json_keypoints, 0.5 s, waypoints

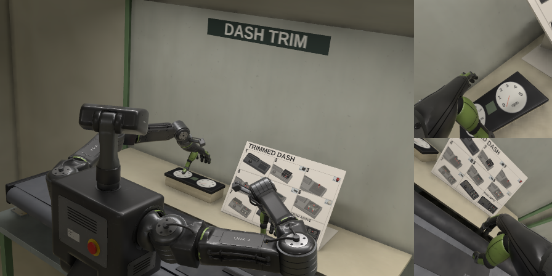R 439 -290 109, 0 0 -100, 100 0 0, 46, tips 15 16 124, 24 77 126, 7 77 125, -10 40 66, -21 39 59. L 721 234 85, 1 0 -100, -100 0 -1, 96, tips 14 35 109, 21 -128 108, 4 -127 111, -13 -122 109, -31 -110 98. Base. Camera -781 -904 887, 76 56 -33, 61 -79 8
{"right": {"points": [439.3, -289.9, 228.9, 406.2, -289.9, 108.9, 472.4, -290.0, 108.9], "thumb": [15.0, 16.2, 124.3], "index": [24.2, 77.3, 125.6], "middle": [6.9, 77.3, 125.2], "ring": [-9.8, 39.8, 65.5], "little": [-21.1, 38.7, 59.1]}, "left": {"points": [719.4, 233.7, 205.3, 663.0, 233.8, 84.6, 779.0, 233.6, 86.1], "thumb": [14.3, 35.1, 108.6], "index": [21.3, -128.4, 108.1], "middle": [3.8, -127.4, 110.6], "ring": [-13.3, -122.2, 109.3], "little": [-30.8, -109.8, 98.0]}, "base": [0.0, 0.0, 0.000]}

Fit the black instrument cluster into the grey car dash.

{"right": {"points": [439.3, -289.8, 229.0, 406.1, -289.8, 109.0, 472.3, -289.9, 108.9], "thumb": [15.0, 16.3, 124.3], "middle": [6.8, 77.6, 125.2], "ring": [-9.9, 39.9, 65.2], "little": [-21.2, 38.8, 58.7]}, "left": {"points": [719.6, 232.6, 189.8, 663.1, 232.8, 69.1, 779.1, 232.6, 70.6], "thumb": [15.1, 29.7, 112.5], "index": [21.0, -126.3, 109.3], "middle": [4.0, -127.9, 109.5], "ring": [-12.6, -124.2, 110.7], "little": [-29.4, -119.9, 89.1]}, "base": [-0.2, 0.0, 0.000]}
